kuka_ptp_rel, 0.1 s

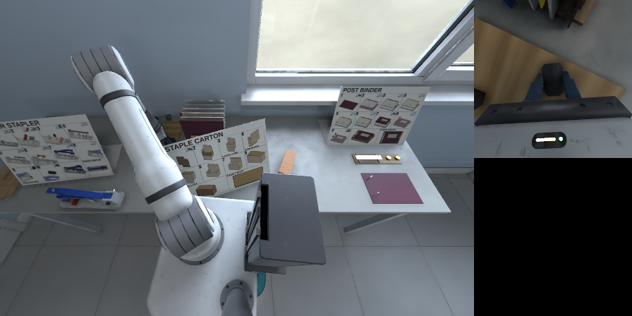R joints 53 54 98 -29 32 118, 345 -477 24, -21 -15 -97, -56 83 0, 34. Torso joints 556. Base. Head -85 58. Camera -70 81 793, 5 -53 -85, -100 -9 0

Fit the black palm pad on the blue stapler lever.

PTP_REL {A1 0.07, A2 -0.28, A3 0.08, A4 0.14, A5 0.15, A6 -0.24}
GRIP(0.0)
